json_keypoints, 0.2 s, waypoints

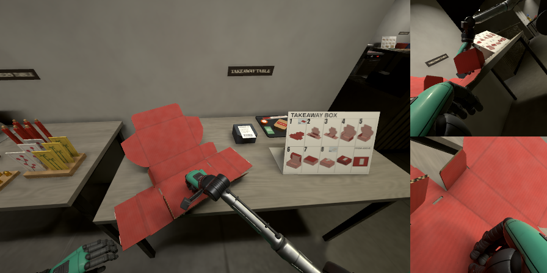R 460 14 799, 13 8 -99, 85 51 15, 4, tips 15 38 124, 21 57 125, 4 57 125, -13 58 121, -27 60 110. L 256 307 728, 29 -54 -79, -37 70 -61, 51, tips 15 -14 124, 21 -78 125, 4 -82 125, -13 -82 122, -28 -84 109. Base. Head -5 35. Camera 116 -7 1367, 77 -7 -63, -9 -100 1
{"right": {"points": [445.0, 4.1, 917.7, 450.4, 8.1, 797.3, 470.5, 20.1, 800.9], "thumb": [15.0, 38.2, 124.1], "index": [20.8, 57.0, 125.3], "middle": [4.1, 56.8, 125.3], "ring": [-12.6, 57.9, 121.4], "little": [-27.5, 59.6, 109.7]}, "left": {"points": [221.7, 371.6, 822.8, 242.8, 332.2, 705.9, 269.3, 282.3, 749.2], "thumb": [15.2, -13.8, 124.3], "index": [21.1, -78.4, 125.0], "middle": [4.4, -81.6, 124.6], "ring": [-12.8, -82.2, 121.8], "little": [-27.6, -83.9, 109.3]}, "base": [0.0, 0.0, 0.000], "head": [-0.086, 0.612]}

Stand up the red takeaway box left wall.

{"right": {"points": [444.3, 2.6, 902.0, 440.9, 0.9, 780.3, 476.0, 21.8, 786.1], "thumb": [15.0, 19.8, 127.3], "index": [20.7, 56.5, 125.5], "middle": [4.1, 56.8, 125.8], "ring": [-12.8, 58.0, 121.4], "little": [-27.5, 59.5, 109.7]}, "left": {"points": [233.6, 351.2, 792.7, 254.1, 312.9, 674.8, 282.3, 260.8, 720.3], "thumb": [15.3, -11.8, 124.2], "index": [21.1, -81.6, 124.9], "middle": [4.4, -81.6, 124.7], "ring": [-12.8, -81.7, 121.9], "little": [-27.7, -83.9, 109.2]}, "base": [0.0, -0.4, 0.000], "head": [-0.083, 0.612]}
